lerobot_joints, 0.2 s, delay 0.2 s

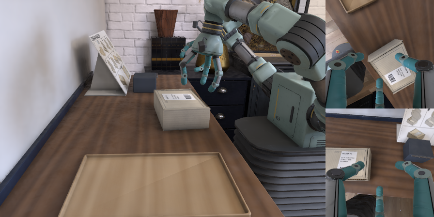R joints 141 45 -91 121 -117 107 -23, 447 -183 179, 70 5 -71, -28 -90 -33, 81, tips 0 -48 147, 42 24 147, -42 24 147. L joints 138 24 -100 85 -100 123 23, 463 112 161, 17 1 -99, 98 8 17, 82, tips 0 49 147, 42 -25 147, -43 -25 146. Torso joints 95. Base. Camera 641 926 370, -7 -94 -34, -100 7 1
{"right_j1.pos": 141.3, "right_j2.pos": 45.3, "right_j3.pos": -90.8, "right_j4.pos": 121.3, "right_j5.pos": -117.5, "right_j6.pos": 107.2, "right_j7.pos": -22.5, "right_grip.pos": 57, "right_thumb_x.pos": 0.0, "right_thumb_y.pos": -48.3, "right_thumb_z.pos": 146.9, "right_index_x.pos": 42.4, "right_index_y.pos": 24.5, "right_index_z.pos": 146.7, "right_middle_x.pos": -41.9, "right_middle_y.pos": 24.1, "right_middle_z.pos": 146.7, "left_j1.pos": 137.5, "left_j2.pos": 23.7, "left_j3.pos": -99.7, "left_j4.pos": 85.3, "left_j5.pos": -99.6, "left_j6.pos": 123.3, "left_j7.pos": 23.1, "left_grip.pos": 58, "left_thumb_x.pos": 0.0, "left_thumb_y.pos": 48.6, "left_thumb_z.pos": 146.9, "left_index_x.pos": 42.4, "left_index_y.pos": -24.7, "left_index_z.pos": 146.8, "left_middle_x.pos": -42.8, "left_middle_y.pos": -24.9, "left_middle_z.pos": 146.4, "t1.pos": 94.9, "forward.pos": 0.0, "left.pos": 0.0, "turn_left.pos": 0.0}

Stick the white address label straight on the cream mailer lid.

{"right_j1.pos": 141.8, "right_j2.pos": 46.3, "right_j3.pos": -91.2, "right_j4.pos": 120.4, "right_j5.pos": -117.2, "right_j6.pos": 107.3, "right_j7.pos": -24.4, "right_grip.pos": 57, "right_thumb_x.pos": 0.0, "right_thumb_y.pos": -48.5, "right_thumb_z.pos": 146.9, "right_index_x.pos": 42.6, "right_index_y.pos": 24.8, "right_index_z.pos": 146.8, "right_middle_x.pos": -41.9, "right_middle_y.pos": 24.7, "right_middle_z.pos": 146.8, "left_j1.pos": 140.7, "left_j2.pos": 29.2, "left_j3.pos": -102.5, "left_j4.pos": 87.0, "left_j5.pos": -100.1, "left_j6.pos": 125.9, "left_j7.pos": 17.2, "left_grip.pos": 58, "left_thumb_x.pos": 0.0, "left_thumb_y.pos": 48.8, "left_thumb_z.pos": 146.9, "left_index_x.pos": 43.0, "left_index_y.pos": -24.9, "left_index_z.pos": 146.6, "left_middle_x.pos": -42.5, "left_middle_y.pos": -24.6, "left_middle_z.pos": 146.4, "t1.pos": 94.9, "forward.pos": 0.0, "left.pos": -0.1, "turn_left.pos": 0.0}
